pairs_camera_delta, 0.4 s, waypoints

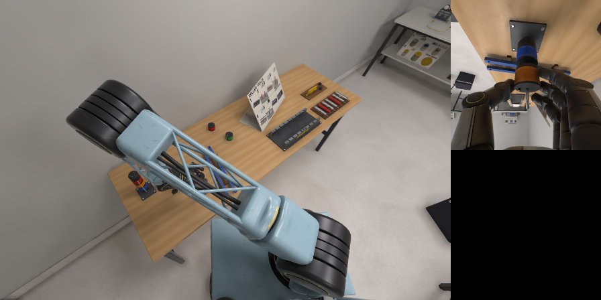R -131 141 1064, 43 10 90, -66 -64 39, 42, tips 0 -31 175, 30 31 177, 0 34 178, -30 23 176. Base. Camera 1894, 0 -56 -83

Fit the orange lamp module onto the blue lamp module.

position x=+0 y=+10 z=+14 rotation rx=+0.0 ry=-0.3 rz=+0.0 grip=-15 thumb thumb_x=+0 thumb_y=+9 thumb_z=-3 index index_x=+0 index_y=-2 index_z=-1 middle middle_x=+0 middle_y=-11 middle_z=-3 ring ring_x=+0 ring_y=+0 ring_z=+0
